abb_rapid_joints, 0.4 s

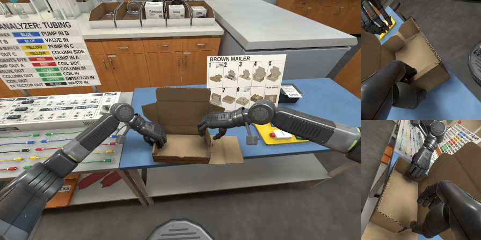R joints 67 59 -79 110 96 -40 -33, 439 -138 913, 12 17 -98, 31 93 20, 40, tips 15 18 125, 21 73 125, 4 73 125, -13 74 121, -28 75 109. L joints 47 30 -51 86 80 -77 -55, 454 91 827, 0 3 -100, 7 100 3, 4, tips 16 -44 122, 20 -63 124, 4 -64 124, -12 -64 120, -27 -64 109. Torso joints 309. Base. Head -3 46. Camera 85 -5 1399, 67 -3 -74, -5 -100 0
T_ROB_R: MoveAbsJ [67.3,58.6,-78.7,109.7,95.6,-39.6,-32.7], vmax, fine, tool0;
T_ROB_R: g_MoveTo 39.6;
T_ROB_R: Set_thumb [14.8,18.4,124.8];
T_ROB_R: Set_index [21.2,73.0,125.5];
T_ROB_R: Set_middle [4.0,72.8,125.4];
T_ROB_R: Set_ring [-12.7,73.6,121.3];
T_ROB_R: Set_little [-27.6,75.5,109.1];
T_ROB_L: MoveAbsJ [47.4,29.8,-50.9,86.4,80.1,-77.1,-55.0], vmax, fine, tool0;
T_ROB_L: g_MoveTo 4.0;
T_ROB_L: Set_thumb [15.7,-44.2,121.7];
T_ROB_L: Set_index [20.5,-62.7,124.4];
T_ROB_L: Set_middle [3.7,-63.6,124.3];
T_ROB_L: Set_ring [-11.9,-63.8,120.1];
T_ROB_L: Set_little [-27.1,-64.1,109.1];
Set_torso [309.1];
Set_base [0.0,0.0,0.0];
Set_head [-2.8,45.9];

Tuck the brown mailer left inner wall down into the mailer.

T_ROB_R: MoveAbsJ [65.4,57.1,-76.3,106.1,106.6,-41.3,-30.1], vmax, fine, tool0;
T_ROB_R: g_MoveTo 54.0;
T_ROB_R: Set_thumb [14.7,11.6,124.8];
T_ROB_R: Set_index [21.2,79.8,125.5];
T_ROB_R: Set_middle [4.0,79.8,125.5];
T_ROB_R: Set_ring [-12.7,80.4,121.3];
T_ROB_R: Set_little [-27.5,82.3,109.1];
T_ROB_L: MoveAbsJ [47.1,29.7,-51.2,86.0,79.7,-76.9,-55.2], vmax, fine, tool0;
T_ROB_L: g_MoveTo 0.0;
T_ROB_L: Set_thumb [17.0,-65.2,111.4];
T_ROB_L: Set_index [20.2,-49.7,120.3];
T_ROB_L: Set_middle [4.2,-57.7,122.0];
T_ROB_L: Set_ring [-12.4,-61.2,119.4];
T_ROB_L: Set_little [-27.0,-63.6,109.0];
Set_head [-3.0,45.8];
